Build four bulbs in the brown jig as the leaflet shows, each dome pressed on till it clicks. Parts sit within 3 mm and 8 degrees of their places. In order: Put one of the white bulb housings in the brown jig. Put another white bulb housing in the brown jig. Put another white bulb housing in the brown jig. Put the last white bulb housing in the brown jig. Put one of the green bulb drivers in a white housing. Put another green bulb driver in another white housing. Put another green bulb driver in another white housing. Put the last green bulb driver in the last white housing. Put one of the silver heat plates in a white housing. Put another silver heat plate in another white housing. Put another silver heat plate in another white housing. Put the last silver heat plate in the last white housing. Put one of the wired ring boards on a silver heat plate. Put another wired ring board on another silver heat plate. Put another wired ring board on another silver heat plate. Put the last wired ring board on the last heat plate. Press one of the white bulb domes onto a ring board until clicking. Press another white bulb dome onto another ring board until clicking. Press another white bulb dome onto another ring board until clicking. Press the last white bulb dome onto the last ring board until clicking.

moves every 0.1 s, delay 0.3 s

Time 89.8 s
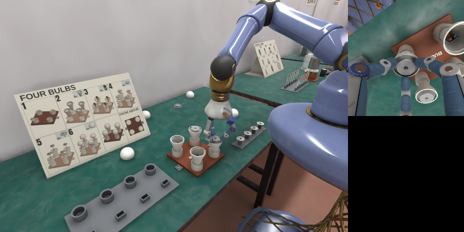C528 R538599392498600500405498532043t500470646i525514646m475514646e587499447

hold
hold
R500490500
R500480499
R500477499
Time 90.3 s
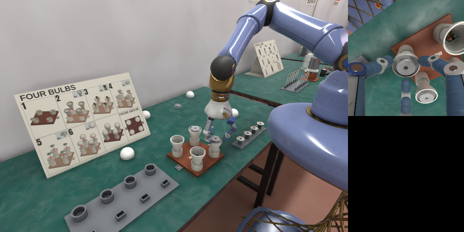C528 R538599392498600500405498532050t500467647i528517646m472516646e587499447

R500480500
R500488501
R500496500
hold
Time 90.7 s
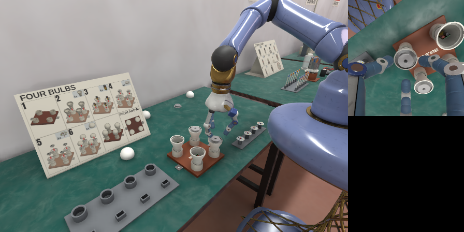C528 R537590392498600500405498532050t500467647i529517646m472516646e590493446

hold
hold
B505499500
B513498500
B522497500
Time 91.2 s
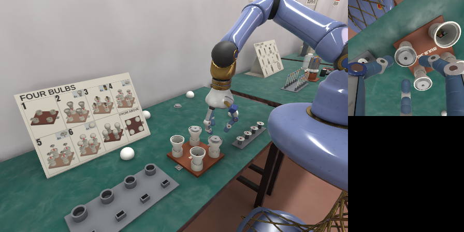C528 R537589392498600500405498532050t500467647i529517646m472516646e591493446

B529495500
B534494500
B536494500
B536495501
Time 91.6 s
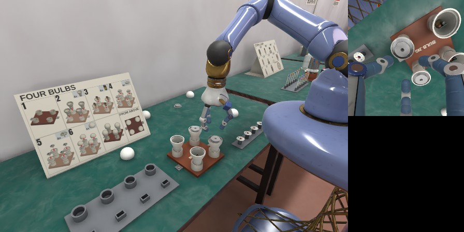C528 R533589400498600500405498532050t500467647i529517646m472516646e586493454

B534495501
B529495500
B522497500
B513498500
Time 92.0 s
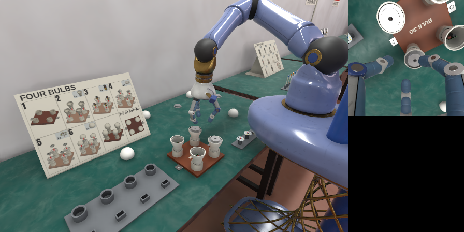C528 R524589413498600500405498532050t500467647i529517646m472516646e578493467

hold
hold
hold
hold
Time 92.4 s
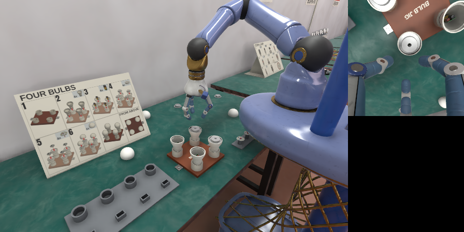C528 R521589419498600499405498532050t500467647i529517646m472516646e574493473

hold
hold
hold
R504501510
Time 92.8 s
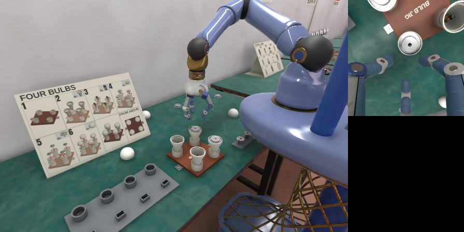C528 R521589419498600500405498532050t500467647i529517646m472516646e574493473

R509503521
R514505532
R517507541
R519508547
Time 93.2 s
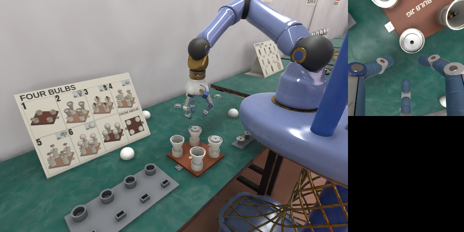C528 R523590423498600500405498532050t500467647i529517646m472516646e578493475

R520508549e541506514
R520508549
R520508550
R519508550
